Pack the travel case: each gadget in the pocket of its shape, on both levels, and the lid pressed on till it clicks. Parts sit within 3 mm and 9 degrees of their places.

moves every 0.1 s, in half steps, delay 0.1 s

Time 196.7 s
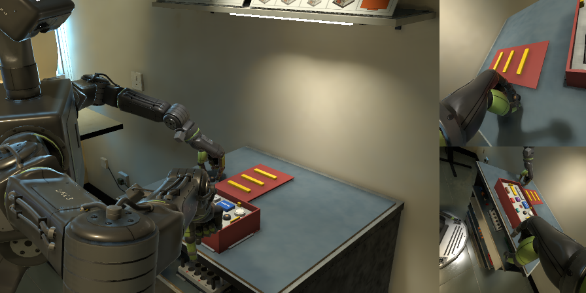C522 R484632438500600501513499599024t515520624i515574625m507544574r490540566l478539560e471566341 L492652559500600500400500502008t515470624i515438626m507456574r490459566l479461560e398587587

L500444487500502500500t501488497i502512496l501500497
L500422462502506501500m500500497r500500497e508480503
L500416432502508501500t501487496i502512496m500500497r500500497l501499497
L506436403500510500500m500500497
L506462385499512502500m500500497r500500497l500500498
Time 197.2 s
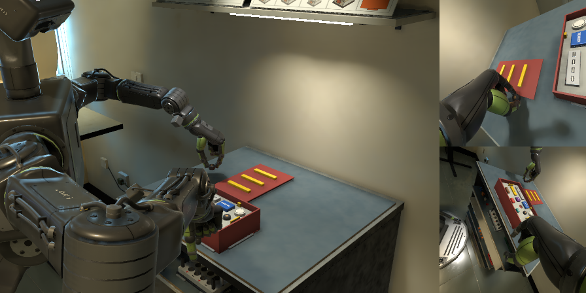C522 R484632438500600501513499599024t515520624i515574625m507544574r490540566l478539560e471565341 L492636549500600501400500506006t515468624i516439625m507456570r490459562l479460556e400584587

L507482375499514502500m500500497r500500497l500500498
L507492375500514500500
L505496374500514500500m500500497r500499497l500499498e594528467
L505496374500514500500e599526458
L505504377500514500500m500500497l500499498e598530447
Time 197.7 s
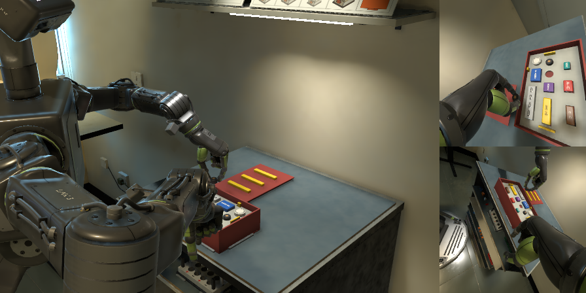C522 R484632438500600501513499599024t515520624i515574625m507544574r490540566l478539560e471566341 L494632516499600500402499519006t515468624i516439625m507456565r490459558l479460552e421591582

L506514383500514500500m500499498r499499499e591534439
L504528414500510500500e561532451
L501536447498506499500e530528468
L499524476
hold
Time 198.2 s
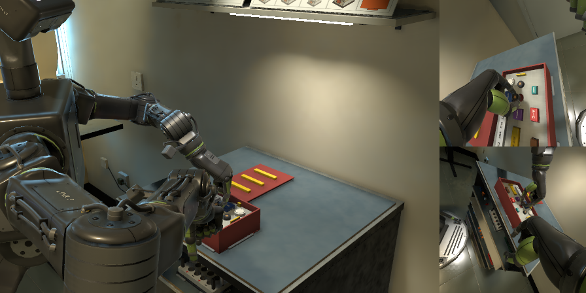C522 R484632437500600501513499599024t515520624i515574625m507544574r490540566l478539560e471565341 L496639492499600500404499528007t515468624i516439625m507455563r490458556l478459551e440599569

L498500503
hold
hold
L499500502
L499502502501502498500
L499504502
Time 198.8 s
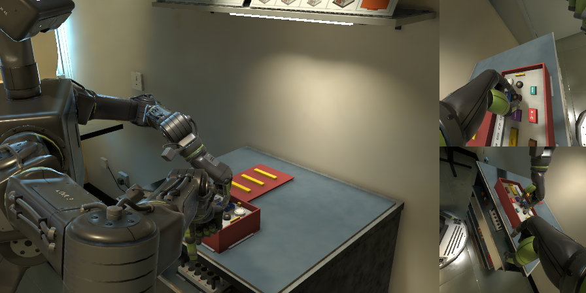C522 R484632437500600501513499599024t515520624i515574625m507544574r490540566l478539560e471565341 L496639492500600500404500528007t515468624i516439625m507455563r490458556l478459551e440600569

L499506502
L497506500
L497504500
hold
hold
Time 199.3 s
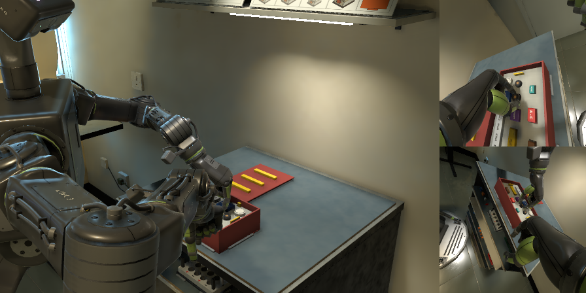C522 R484632437500600501513499599024t515520624i515574625m507544574r490540566l478539560e471565341 L496641492500600500404500529007t515468624i516439625m507455563r490458556l478459551e440600569

hold
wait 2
L498498503
hold
hold
Lt501491498i501509498r500499499
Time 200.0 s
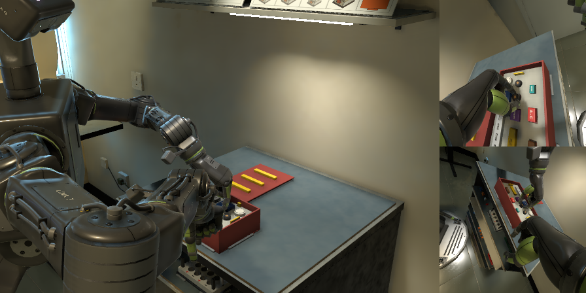C522 R484632437500600501513499599024t515520624i515574625m507544574r490540566l478539560e471565341 L496641492500600500404500529007t515468624i516439625m507455563r490458556l478459551e440600569

Lt500497499i500503499r500499500
Lt500501500i500499500r500501500
Lt500503500i500497500r500501500
Lt500503500
hold
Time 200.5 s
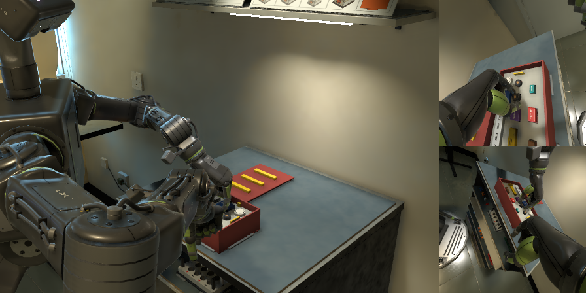C522 R484632437500600501513499599024t515520624i515574625m507544574r490540566l478539560e471565341 L496641492500600500404500528010t516471624i515436625m507455563r490458556l478459551e439600569

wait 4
L500498500i500499500
hold
Li500499499
hold
Li500499500m500501504r500500503l500501503
Lm500502507r500501504
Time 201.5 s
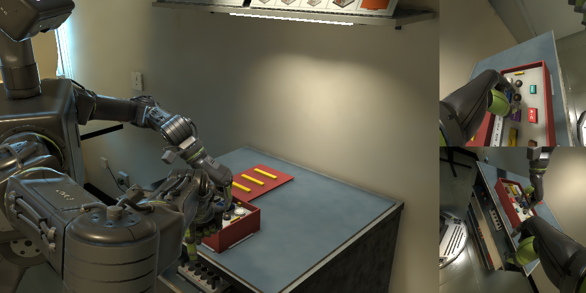C522 R484632437500600501513499599024t515520624i515574625m507544574r490540566l478539560e471565341 L496641492500600500404500529012t515472624i515435624m507455563r490458556l478459551e440600569

L497496500m499502507r500499505l501501506
L499490502t500501500m499500505r500501505l501501504
L503474512500504500500m500499503r500501505l500500503
L511462529500508500500m500500502l500500502
L525464558500514500500m500500502r500500502l500500502
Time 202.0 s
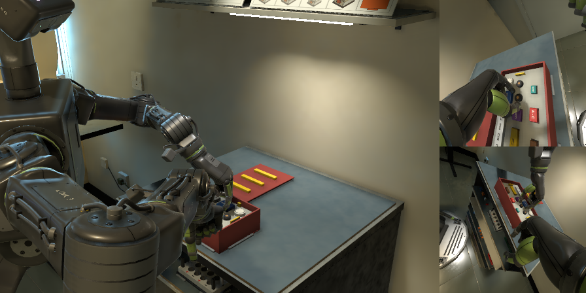C522 R484632437500600501513499599024t515520624i515574625m507544574r490540566l478539560e471565341 L496639493500600501404500530013t515473624i516434625m506457572r490460564l479461557e439599570

L537474585500520500500m500500502
L545484602499526502500
L548494604499528502500
L548498604500526500500
L548500604501526498500
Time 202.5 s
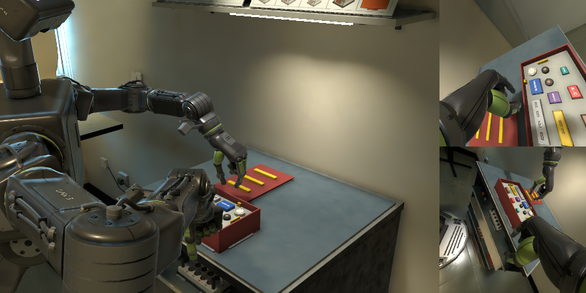C522 R484632438500600501513499599024t515520624i515574625m507544574r490540566l478539560e471565341 L507634515499600500412499547013t515473624i516434625m507457574r490460566l478461559e430591578

L546502603500528500500
L546508603500528500500
L544520596501526498500
L540538588503524500500
L527548559503516500500
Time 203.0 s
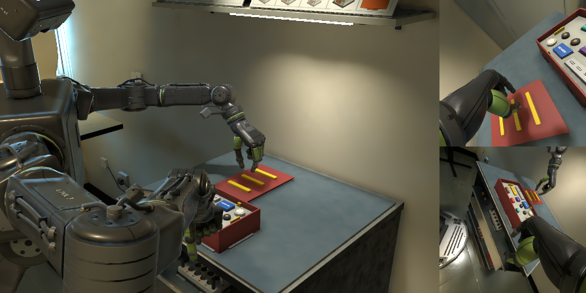C522 R484632438500600501513499599024t515520624i515574625m507544574r490540566l478539560e471565341 L520636543499600500426499567013t515473624i516434625m507457574r490460566l478461559e431591578

L514550531501508498500
L503530512
L499510504
hold
hold
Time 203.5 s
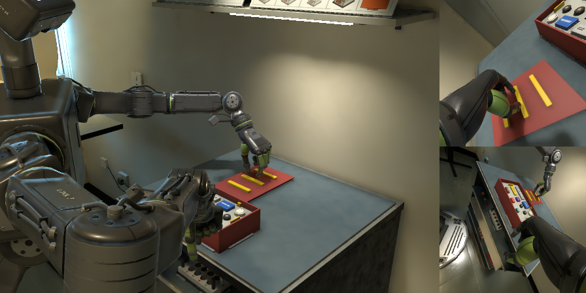C522 R484632438500600501513499599024t515520624i515574625m507544574r490540566l478539560e471565340 L524646552499600501431499573013t515473624i516434625m507457574r490460566l478461559e435595574

hold
hold
L498496499
L500496497
hold
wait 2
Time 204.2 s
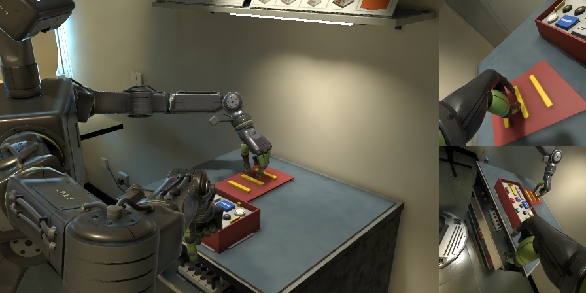C522 R484632438500600501513499599024t515520624i515574625m507544574r490540566l478539560e471565341 L524646551499600501431498573013t515473624i516434625m507457574r490460566l478461559e435595574

Lt500513500i500487500
Lt500525500i500475500
Lt500530500i500469500
Lt500524500i500477499
Lt500516499i500486498
hold
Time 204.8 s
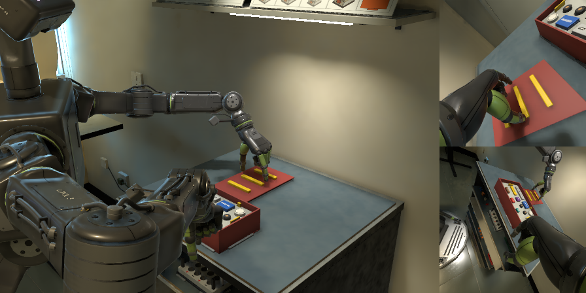C522 R484632438500600501513499599024t515520624i515574625m507544574r490540566l478539560e471565341 L524646551499600501431498573060t515504624i515401625m507457574r490460566l478461559e435595574

Lt500503499i500497499
hold
hold
hold
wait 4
L496506502
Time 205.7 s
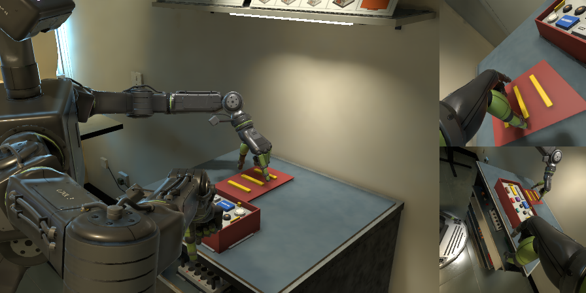C522 R484632438500600501513499599024t515520624i515574625m507544574r490540566l478539560e471565341 L524646551499600501431498573071t515512623i515396624m507457574r490460566l478461559e435595574

L495514503499500502500
L495522503e501502498
L497524500
L497512500
hold
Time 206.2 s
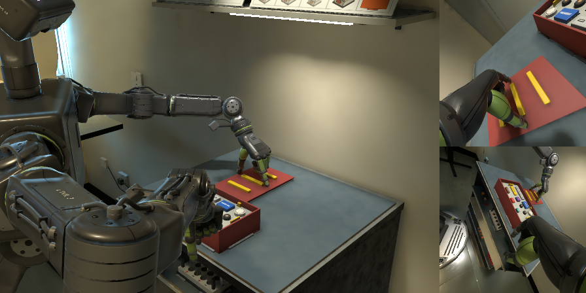C522 R484632438500600501513499599024t515520624i515574625m507544574r490540566l478539560e471565341 L523651552498600501431498573071t515512623i515396624m507457574r490460566l478461559e435595574

L498498499
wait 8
Lt500496501i500502501
Lt500490501i500505501
Lt500491501
L498500499t500493500i500506500
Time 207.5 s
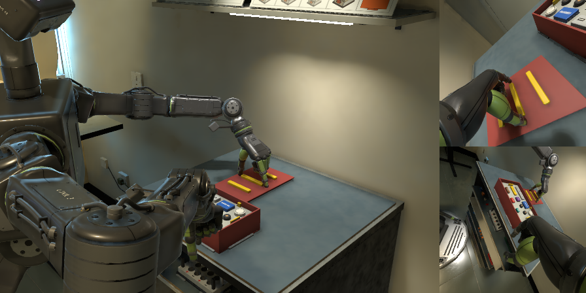C522 R484632438500600501513499599024t515520624i515574625m507544574r490540566l478539560e471565341 L523651552498600501431498573062t515505624i515400625m507457574r490460566l478461559e435596574

Lt500500501i500506500
Lt500497501i500502501
Lt500490501i500506502m500500499r500500499
Lt500484501i500510502m500500497r500500497l501500498
Lt500483501i500514502
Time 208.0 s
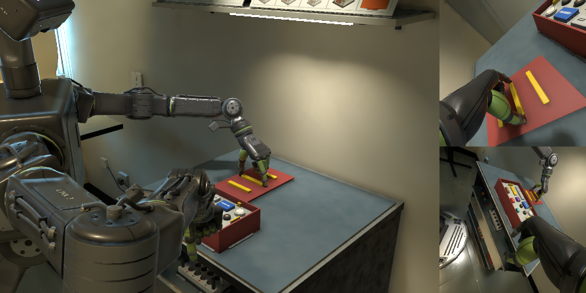C522 R484632438500600501513499599024t515520624i515574625m507544574r490540566l478539560e471565341 L523651552498600501431498573059t515503624i515402626m507456573r490460565l478461559e435596574

L500498500m500500497r500500497l501499497
L500492500m500500497r500500497
L500484497m500500497l500500498
L498462496i501514502m500500497r500500497l500500498
L494438495503496500500
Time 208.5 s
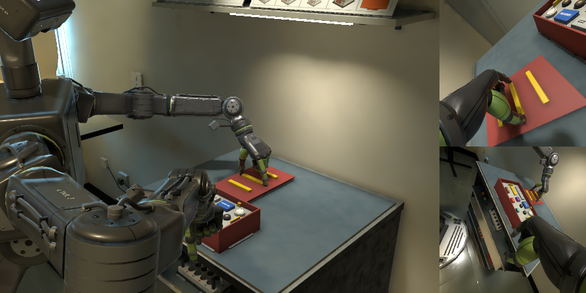C522 R484632438500600501513499599024t515520624i515574625m507544574r490540566l478539560e471565341 L523649552498600501431498573058t515502624i515402626m507456568r490460561l479460555e435595574

L485414483501484498500m500500497r500499497l500499498
L478408467500474500500
L469426452499462502500t501485501m500500497r500499498l500499498
L465450442500452503500
L460474438499450502500
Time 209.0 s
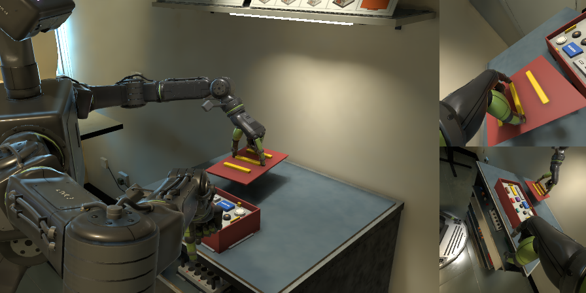C522 R484632438500600501513499599024t515520624i515574625m507544574r490540566l478539560e471565340 L518630544498600501416498555058t515502624i516402626m507456564r490459557l478459552e429588579

L461488436498450499500i500514502m500499499r499499499l500500499
L460498438499448502500e499494502
L461498436499448502500e515496494
L461498436500448500500
L461500436500448500500
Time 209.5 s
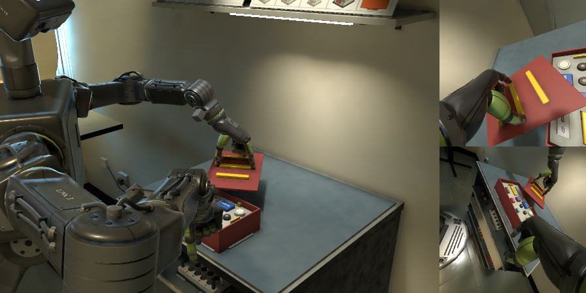C522 R484632438500600501513499599024t515520624i515574625m507544574r490540566l478539560e471565341 L508628527498600500401498511058t515502624i515402626m507455563r489458556l478458551e427585581

L461500439499446502500
L461500439499446502500
L461500439500448500500
L461502439500450500500e574514441
L460504438499448502500e579502432
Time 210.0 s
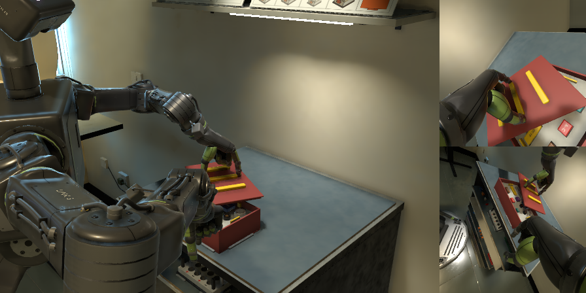C522 R484632438500600501513499599024t515520624i515574625m507544574r490540566l478539560e471565341 L498628511499600499407498463058t515502624i515402626m507455563r489458556l478458551e440590572

L461508439500450503500e579490429
L469514452502460501500e562488434
L477520464502470501500e546482452
L486514482499482502500e524482476
hold
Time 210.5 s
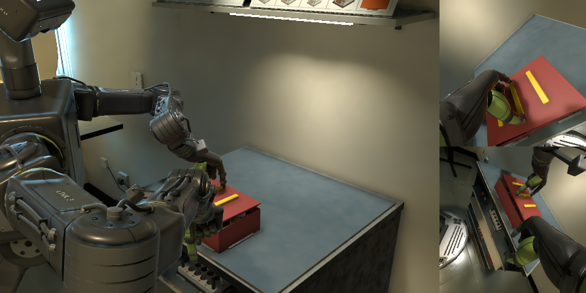C522 R484632437500600501513499599024t515520624i515574625m507544574r490540566l478539560e471565341 L490632497499600499426499432058t515502624i515402626m507455563r489458556l478458551e457588557

hold
hold
hold
hold
L496498502
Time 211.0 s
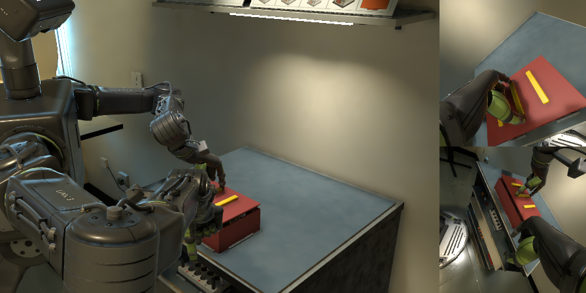C522 R484632437500600501513499599024t515520624i515574625m507544574r490540566l478539560e471565341 L490632497499600498427498431058t515502624i515402626m507455563r489458556l478458551e458587556

hold
hold
hold
L494498501502500497500
L494498501504498495500e507486495
L496500499e508480493
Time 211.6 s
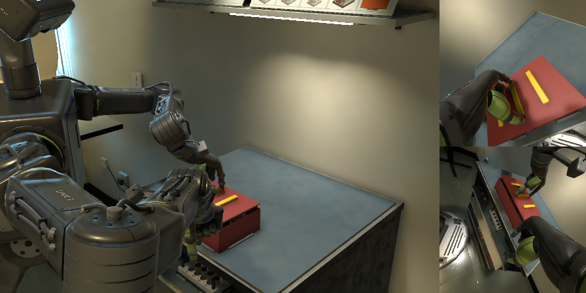C522 R484632437500600501513499599024t515520624i515574625m507544574r490540566l478539560e471566341 L490632498500600499427499431058t515502624i515402626m507455563r489458556l478458551e458587556

L497502500501500498500e504484498
Le502488501
hold
hold
L497500500
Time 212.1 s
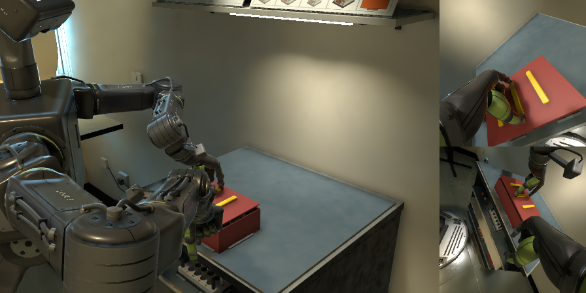C522 R484632437500600501513499599024t515520624i515574625m507544574r490540566l478539560e471566341 L490633497501600500428501431058t515502624i515402626m507455563r489458556l478458551e459583555

L497502500e502490497
L497504500e503484500
L499504502e502486497
L499506502e502488497
L499504502e502486497
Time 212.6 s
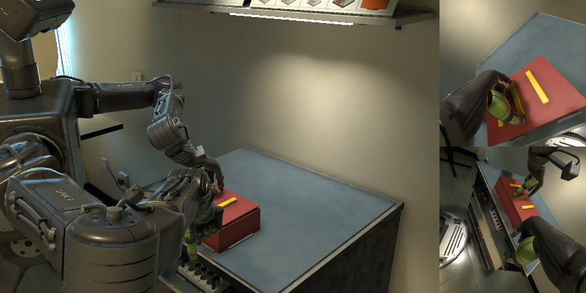C522 R484632437500600501513499599024t515520624i515574625m507544574r490540566l478539560e471565341 L489635497501600500428501431058t515502624i515402626m507455563r489458556l478458551e460581555

Lt502485501i500514502r500499499e501492498
hold
hold
hold
L497506500e502494497
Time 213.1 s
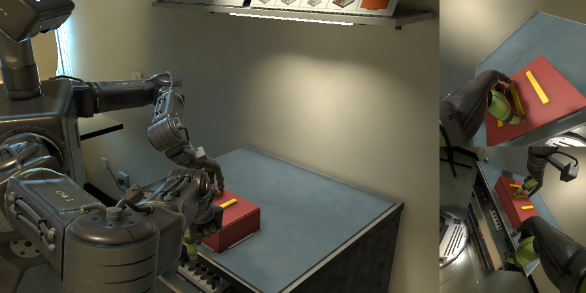C522 R484632437500600501513499599024t515520624i515574625m507544574r490540566l478539560e471566341 L490635497501600500428501431058t515502624i515402626m507455563r490457556l478458551e460579555

L497510500e502494497
L497510500e504490495
L496514502e504490495
L496516502e504494495
L496518502e505492494
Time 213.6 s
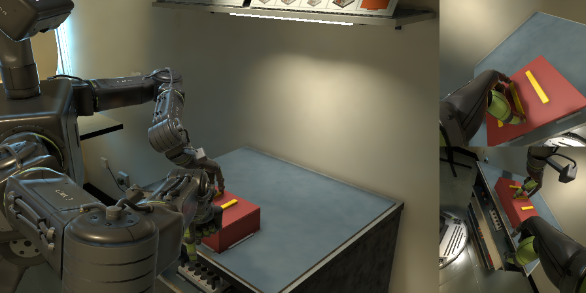C522 R484632437500600501513499599024t515520624i515574625m507544574r490540566l478539560e471565341 L490636497501600499428501431059t516502624i515402626m507455563r490457556l478458551e460576555

L496520502e506490492
L494522501t500484501e506498492
L494524501e506504492
hold
hold
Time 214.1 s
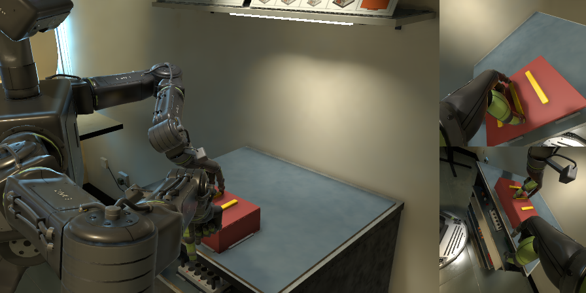C522 R484632437500600501513499599024t515520624i515574625m507544574r490540566l478539560e471565341 L490636497502600499428500431059t514502624i514402625m507455563r490457556l478458551e461573554

hold
L495512503e503496492
L493502505e503486492
L495494503e503482492
L495490503e502478494
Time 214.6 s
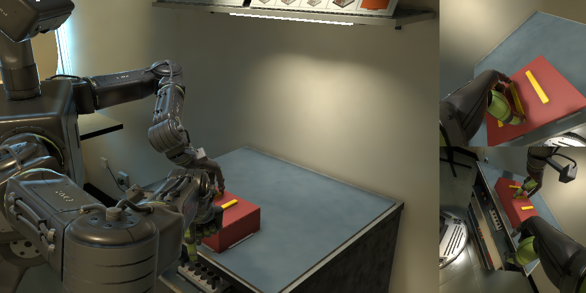C522 R484632437500600501513499599024t515520624i515574625m507544574r490540566l478539560e471566341 L490636497501600499428500431059t516502624i515402626m507455563r490457556l478458551e461571554

L496490502
hold
hold
hold
L496496502t499489501i500511501
L499500502t500496501i500504501
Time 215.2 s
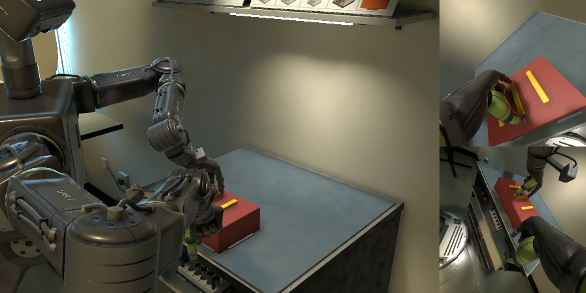C522 R484632437500600501513499599024t515520624i515574625m507544574r490540566l478539560e471565340 L490635497501600500428501431058t516502624i515402626m507455563r490457556l478458551e461568553

L499500502t500501500i500499500
Lt500503500i500497500
L497494500t500504500i500496499
L498486503t500510498i500495498m500501505r500502504l501501504
L495470503t500507499m500502507r500501504l500501503e496466499
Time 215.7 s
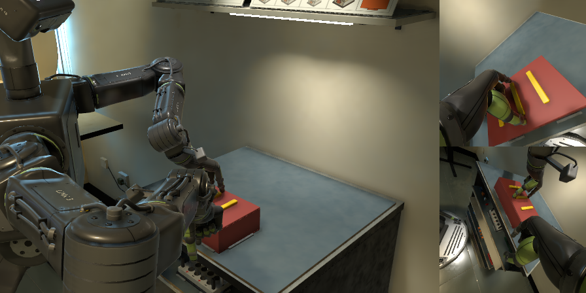C522 R484632437500600501513499599024t515520624i515574625m507544574r490540566l478539560e471565341 L490635497501600500428501431065t516507624i515399625m507455563r490457556l478459551e461568553

L492452507m500501507r500502507l501502506e490442503
L484428513t499500500m500500506l500500503e479430511
L476410524r500500503l500500503e460416525
L466410537m500499503r500500502l500500502e446422533
L459416542500500503500r500500502
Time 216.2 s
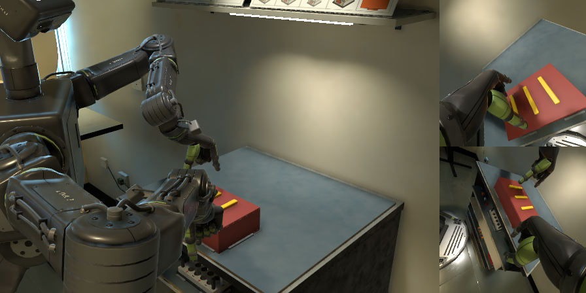C522 R484632437500600501513499599024t515520624i515574625m507544574r490540566l478539560e471565341 L486618501502600500428501431070t515512623i515399625m507457573r490459563l478460557e456553556

L462436539r500500502
L471458530l501500501
L485478516r500500501
L495492506
hold
